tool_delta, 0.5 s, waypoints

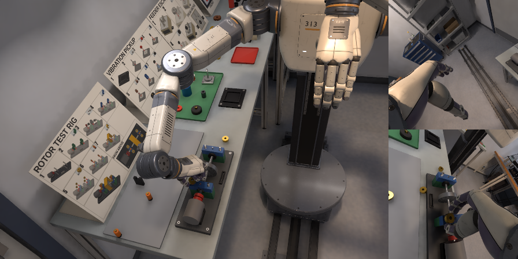R -143 848 575, 1 100 -1, 77 0 64, 32, tips 15 23 124, 24 71 125, 6 71 125, -10 40 66, -22 39 59. L 200 462 524, 0 100 0, 30 0 95, 96, tips 15 12 123, 21 -106 124, 4 -106 125, -13 -107 122, -28 -104 102. Base. Camera 948, -12 73 68, 99 16 0

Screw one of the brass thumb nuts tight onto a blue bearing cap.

R501500502501501501490t500505500i500495500m500495500r500500500l500500499 L500500500 B500500500
